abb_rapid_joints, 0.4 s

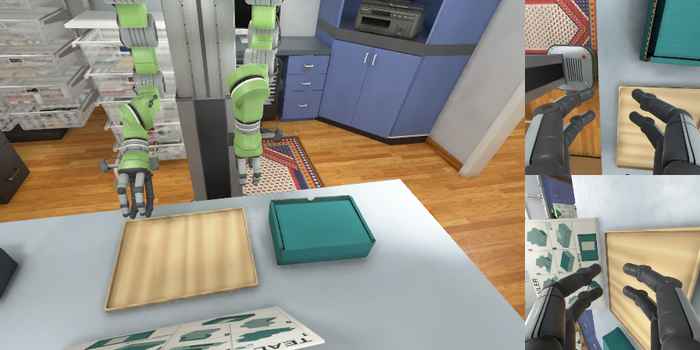R joints -1 -30 30 104 13 -57 -163, 543 -206 993, 82 1 -58, -58 1 -82, 29, tips 19 -22 146, 18 22 146, -18 22 147, -18 -22 147. L joints -15 -18 82 44 59 -144 -107, 466 76 1022, -7 1 -100, 100 0 -7, 50, tips 18 34 147, 18 -33 147, -18 -33 147, -18 33 147. Torso joints 831. Base. Camera 1019 -5 1500, -74 17 -65, 18 98 5
T_ROB_R: MoveAbsJ [-1.4,-30.2,29.9,103.8,13.4,-56.7,-163.0], vmax, fine, tool0;
T_ROB_R: g_MoveTo 28.5;
T_ROB_R: Set_thumb [18.5,-22.3,146.4];
T_ROB_R: Set_index [18.4,22.3,146.3];
T_ROB_R: Set_middle [-18.4,22.3,146.7];
T_ROB_R: Set_ring [-18.4,-22.3,146.5];
T_ROB_L: MoveAbsJ [-14.8,-18.4,81.8,44.0,58.8,-144.5,-107.2], vmax, fine, tool0;
T_ROB_L: g_MoveTo 50.4;
T_ROB_L: Set_thumb [18.5,33.5,146.9];
T_ROB_L: Set_index [18.4,-32.9,146.8];
T_ROB_L: Set_middle [-18.4,-32.9,146.9];
T_ROB_L: Set_ring [-18.4,33.3,147.0];
Set_torso [831.0];
Set_base [0.0,0.0,0.0];

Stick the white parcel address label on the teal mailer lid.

T_ROB_R: MoveAbsJ [-2.4,-30.1,30.0,103.8,12.3,-57.0,-161.9], vmax, fine, tool0;
T_ROB_R: g_MoveTo 28.1;
T_ROB_R: Set_index [18.4,22.9,146.4];
T_ROB_R: Set_middle [-18.4,22.5,146.0];
T_ROB_R: Set_ring [-18.4,-22.1,146.7];
T_ROB_L: MoveAbsJ [-14.0,-18.6,81.8,44.2,59.0,-144.5,-107.8], vmax, fine, tool0;
T_ROB_L: g_MoveTo 50.5;
T_ROB_L: Set_thumb [18.5,33.3,146.8];
T_ROB_L: Set_index [18.4,-33.0,147.0];
T_ROB_L: Set_middle [-18.4,-33.3,147.0];
T_ROB_L: Set_ring [-18.4,33.8,147.1];
Set_base [-31.5,-112.7,0.4];
